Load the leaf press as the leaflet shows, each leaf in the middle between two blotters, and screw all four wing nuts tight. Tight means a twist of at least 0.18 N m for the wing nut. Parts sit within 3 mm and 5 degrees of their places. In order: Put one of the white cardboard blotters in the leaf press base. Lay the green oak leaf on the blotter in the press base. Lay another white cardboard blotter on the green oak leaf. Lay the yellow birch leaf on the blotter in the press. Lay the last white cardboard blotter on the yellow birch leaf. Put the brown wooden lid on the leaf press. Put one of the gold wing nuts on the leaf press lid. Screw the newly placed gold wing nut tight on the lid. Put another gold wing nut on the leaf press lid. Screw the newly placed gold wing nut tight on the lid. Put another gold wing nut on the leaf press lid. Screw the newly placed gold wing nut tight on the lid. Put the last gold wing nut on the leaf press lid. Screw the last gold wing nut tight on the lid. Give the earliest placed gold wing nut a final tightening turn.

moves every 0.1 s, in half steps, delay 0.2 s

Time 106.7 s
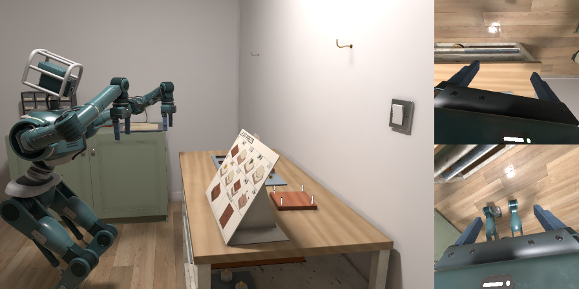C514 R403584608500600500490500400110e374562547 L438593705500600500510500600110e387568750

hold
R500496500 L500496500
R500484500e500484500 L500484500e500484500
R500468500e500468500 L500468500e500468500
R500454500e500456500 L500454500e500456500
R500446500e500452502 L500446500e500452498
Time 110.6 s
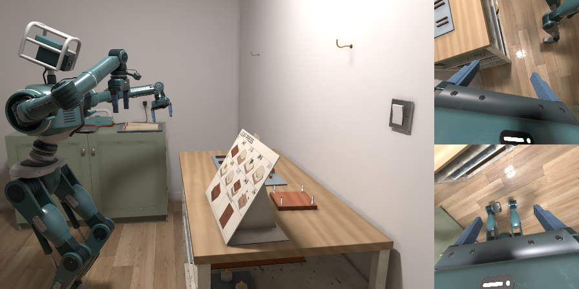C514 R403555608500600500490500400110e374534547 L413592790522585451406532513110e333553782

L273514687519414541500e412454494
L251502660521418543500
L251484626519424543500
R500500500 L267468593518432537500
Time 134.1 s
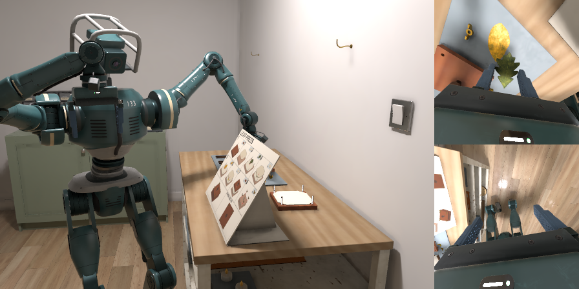C514 R420555482500600500415500448110e353534469 L542620611500600501421500438049e502509637

L575496396500452500500
L569496393500452500500
L565496389500450497500e544532416
L560494388500450497500e536526404
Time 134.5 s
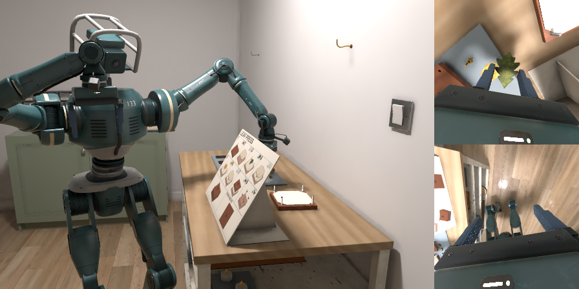C514 R420555482500600500415500448110e353534469 L558619590499600501447500415049e514517624

L556494387498452499500e528526395
L549494392498456499500e521528396
L541498398498462499500
L530506423498472499500
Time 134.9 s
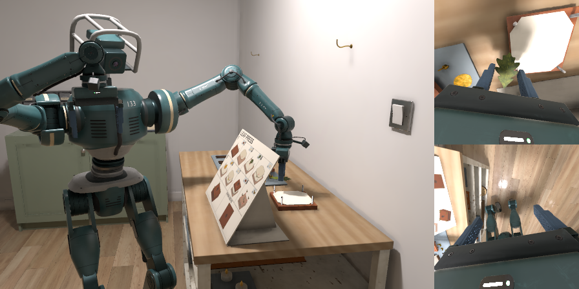C514 R420555482500600500415500448110e353534469 L570618567499600501480501402049e521523603

L521516452498482499500
L510518479
L504514493500498497500
hold
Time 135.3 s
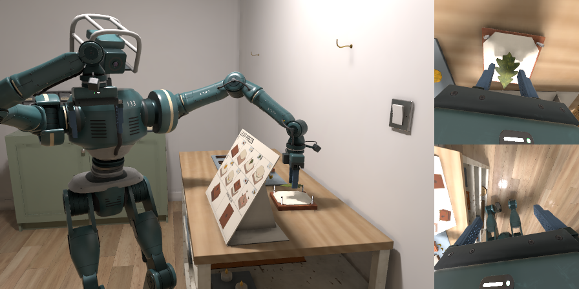C514 R420555482500600500415500448110e353534469 L575620553499600501499501400049e522529591

hold
hold
L502510501
L503520500
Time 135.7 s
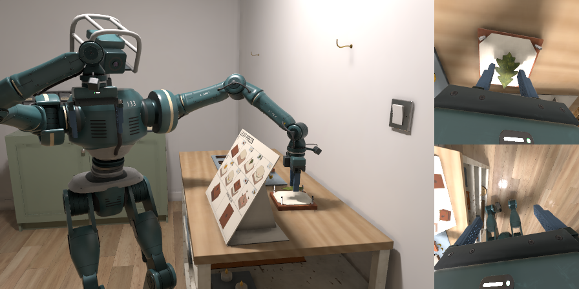C514 R420555482500600500415500448110e353534469 L576622553500600501499501400049e522529591

L503534500
L502538501
L500532500
L501520498
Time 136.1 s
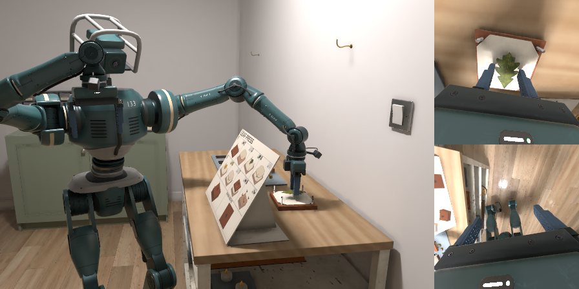C514 R420555482500600500415500448110e354534469 L576628553500600501499501400049e523533590

hold
hold
L499500502
hold
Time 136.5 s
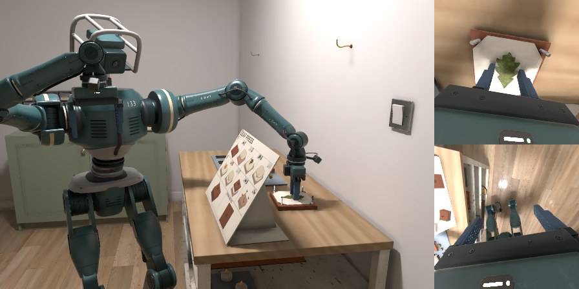C514 R420555482500600500415500448110e354534469 L576630553500600501499501400049e524535589

L500500500500500500509
hold
hold
hold
hold
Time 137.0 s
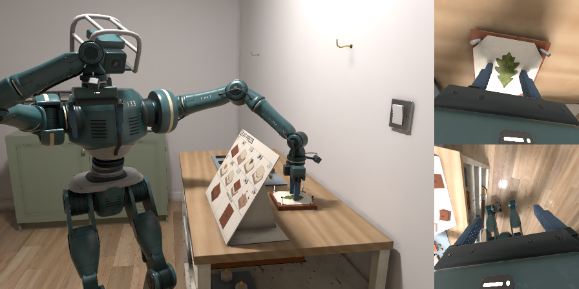C514 R420555482500600500415500448110e354534469 L576630553500600501499501400058e524535589

hold
L499492502
L498482506500502500500
L495468527500508500500
L490462555500516500500
L486460586499524502500
L480464608499530502472
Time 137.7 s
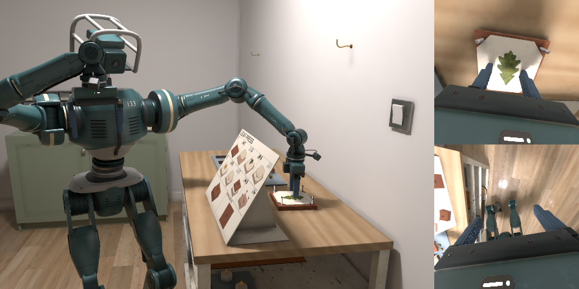C514 R420555482500600500415500448110e354534469 L575625557500600501495501400058e523529595

L478468619500532500500
L477470623500534500500
L476470625502534501500
L472470627502534501500e454468587
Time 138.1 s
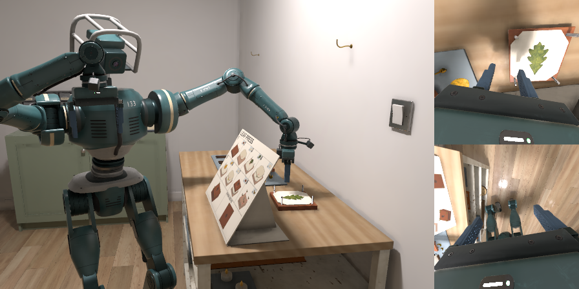C514 R420555482500600500415500448110e354534469 L571618579501600500474500403039e518522619

L470470625502534501500
L472470624503534500500
L474470624503534500500
L477468626502534501500
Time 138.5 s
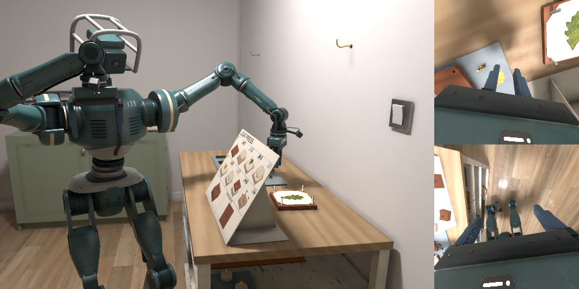C514 R420555482500600500415500448110e354534469 L566612604500600499451499413030e508516636

L476468628502534501500
L479470628502534501500
L477470626502534501500
L480470626500534500500
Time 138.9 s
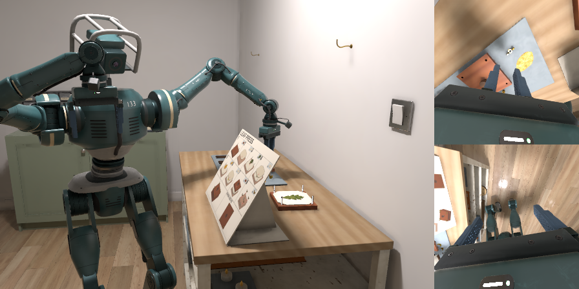C514 R420555482500600500415500448110e354534469 L561606630500600500431500427030e497512647

L480468626501534498500
L479468625501534498500
L474468624502534501500
L473470622502534501500
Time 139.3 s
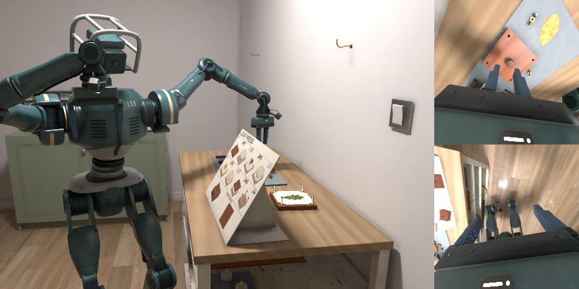C514 R420555482500600500415500448110e353534469 L556600656500600499416500446030e487514657

L474470621502534501500
L477470618501534498500
L479474612500532500500
L482478603502530501500
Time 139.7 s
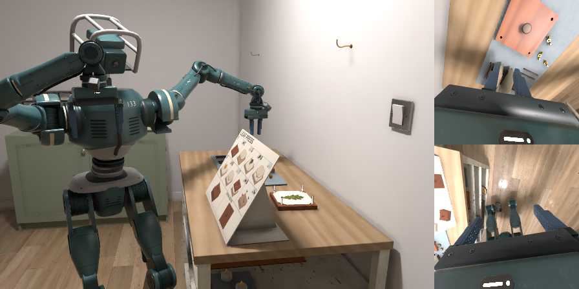C514 R420555482500600500415500448110e353534469 L551593681500600500405500468030e481519664

L487492576502522501500
L493508547501514498500
L497516521
L499514507
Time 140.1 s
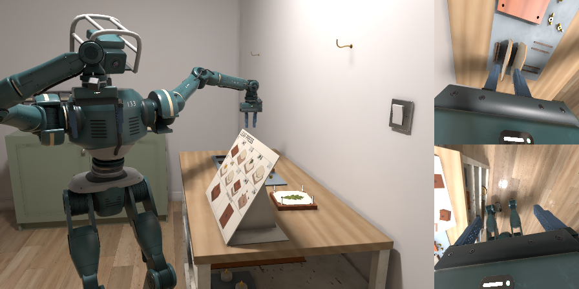C514 R420555482500600500415500448110e353534469 L548590700500600499401500486030e482525667

L500508500502500501500
hold
hold
hold
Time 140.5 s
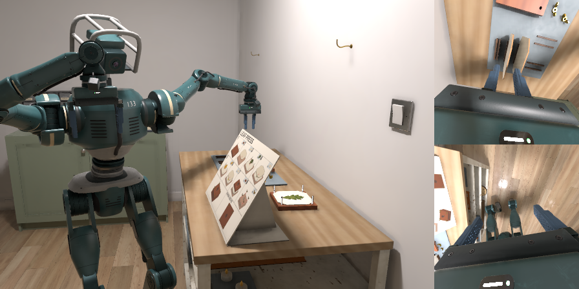C514 R420555482500600500415500448110e353534469 L547593702500600500401500488030e482526667

L498512499
L496526499500498500500
L498542499
L501548498
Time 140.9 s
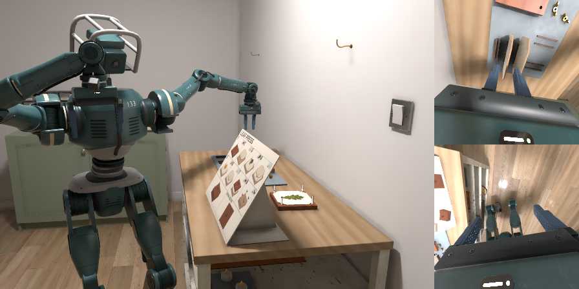C514 R420555482500600500415500448110e354534469 L547595701500600500401500487030e482527667

L501540498
L498526499
L497512500
hold
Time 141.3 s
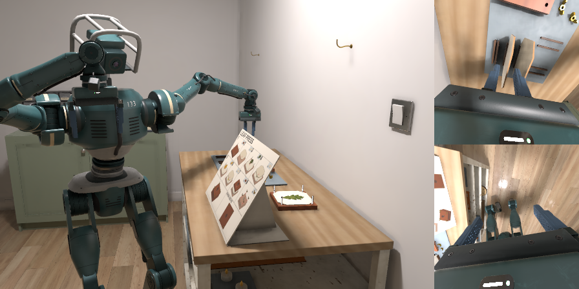C514 R420555482500600500415500448110e354534469 L547603701500600500401500487030e482530668

hold
L500500500500500500470
hold
hold
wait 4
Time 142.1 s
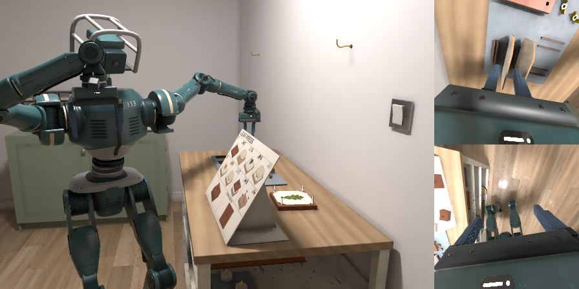C514 R420555482500600500415500448110e354534469 L547604701500600500401500487026e482530669

hold
hold
hold
hold
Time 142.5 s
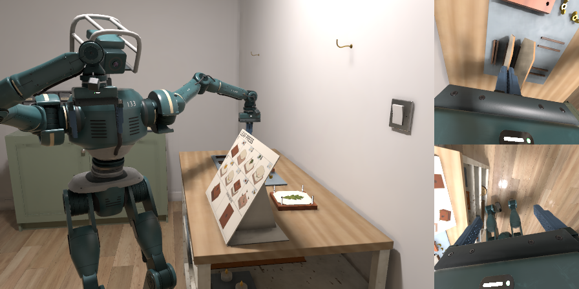C514 R420555482500600500415500448110e354534469 L547604701500600500401500487002e482530669

hold
L500482500
L500460500
L500434500
L501418498
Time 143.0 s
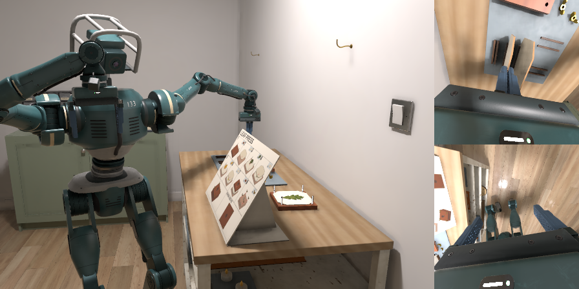C514 R420555482500600500415500448110e354534469 L547600701500600500401500487002e482528668

L503410497500498500500
L502412491499496502500
L506420468499490507500
L510428440497482513500
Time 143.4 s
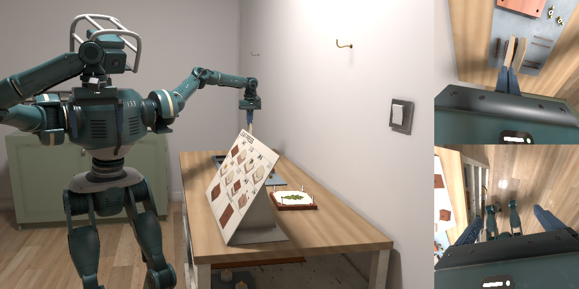C514 R420555482500600500415500448110e354534469 L547582700500600500401500485002e482522665

L515434407494472522500
L516444387492466525500
L517464377490462526500
L514484377488460526500
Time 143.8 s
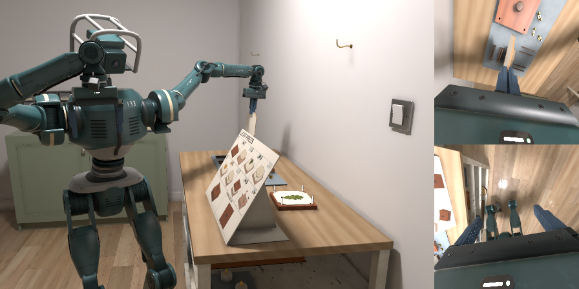C514 R420555482500600500415500448110e354534469 L550568683487599496406486468002e488515657

L513506379486460525500
L514520380483462522500
L517528380482462521500
L520530377482462521500
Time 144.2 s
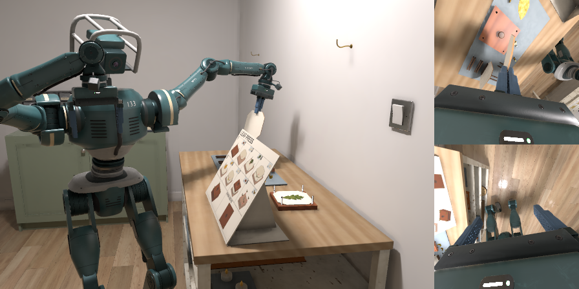C514 R420555482500600500415500448110e354534469 L553567658473595482422467446002e495514650

L521530375480462520500e527514484
L523530377479460518500e526516485
L524532378477460517500e521518491
L526532376476460516500
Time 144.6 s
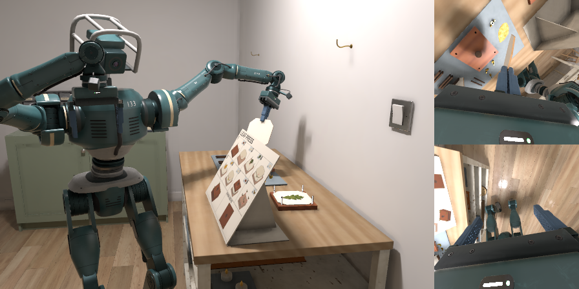C514 R420555482500600500415500448110e354534469 L557573633467586462445449433002e501517646

L527530375474460512500
L530528375474460512500
L531528373472460510500
L532534372472460508500
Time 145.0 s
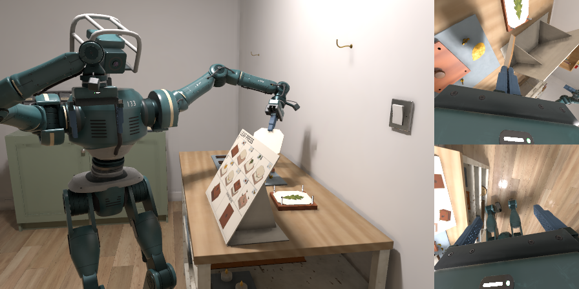C514 R420555482500600500415500448110e353534469 L562579607472574439470433432002e505521646

L532532374472460505500
L533528377473460503500
L533534386473462500500
L530544396476466500500
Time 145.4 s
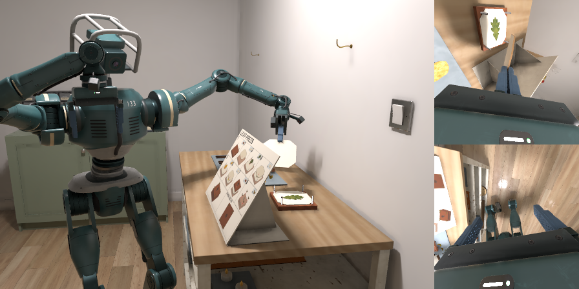C514 R420555482500600500415500448110e353534469 L569586581488560421492420441002e508527646

L523558422480474499500
L515564447487482499500
L508556473493490499500
L504538490
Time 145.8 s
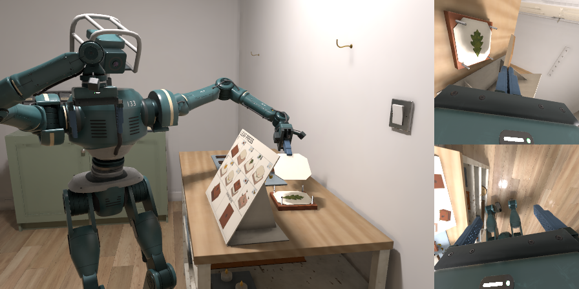C514 R420555482500600500415500448110e353534469 L573597564503548412503412452002e512538646

L503518500500498497500
hold
hold
hold
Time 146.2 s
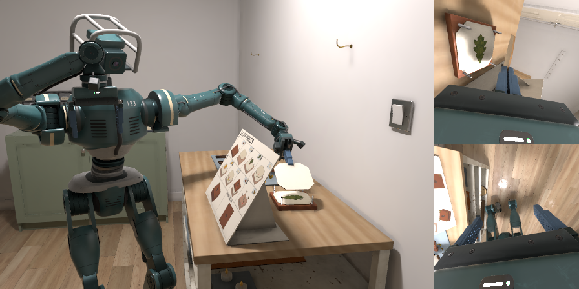C514 R420555482500600500415500448110e353534469 L574602563505547412503412453002e513541645

L502514504
L503532505
L503552505
L502560501
L502550501
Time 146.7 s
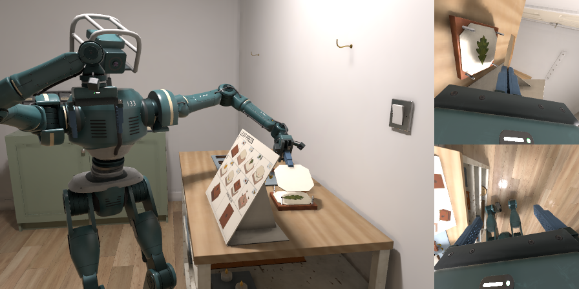C514 R420555482500600500415500448110e353534469 L574606564505547412503412453002e515544644

L501532498502500501500
L501514496
L499504492
L501502493
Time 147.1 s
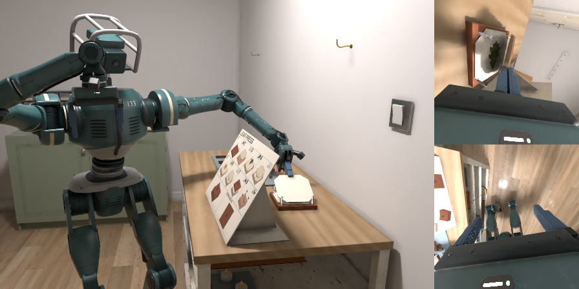C514 R420555482500600500415500448110e353534469 L574615564505547412504412453002e516549643

L500500497500500500522
L500500500
hold
hold
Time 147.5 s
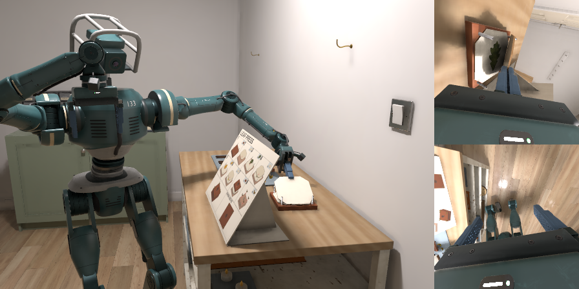C514 R420555482500600500415500448110e353534469 L574615563505547412504412453011e516550643

L500502500
L499510504506500500500
L501518508513500501500
L501524511520500501500
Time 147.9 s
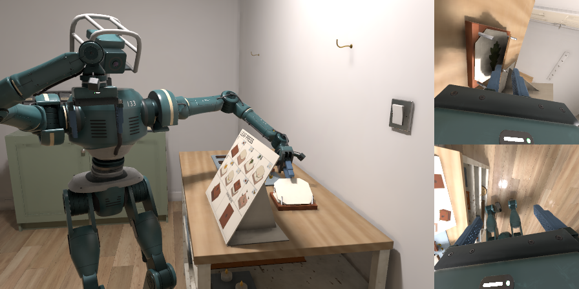C514 R420555482500600500415500448110e353534469 L574616563505548412504412453024e516550643

L501528511523500501500
L498532511526500501500
L499532510524500503500
L499528507520500501500
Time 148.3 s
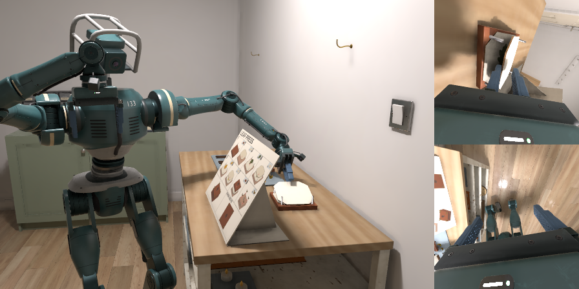C514 R420555482500600500415500448110e353534469 L574621565504560420504420441024e517549642

L500524506517500502500
L499514507511500499500
L499504513
L498496517
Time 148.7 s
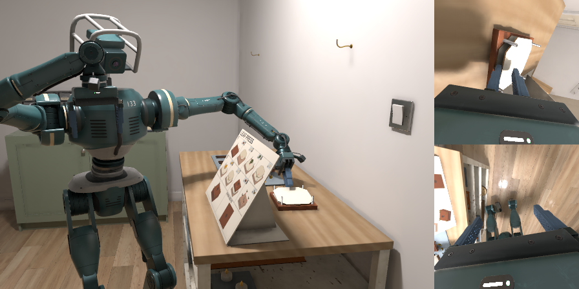C514 R420555482500600500415500448110e353534469 L574627566504570429505429430024e517551641

L499494520
L498496514
hold
L500500500
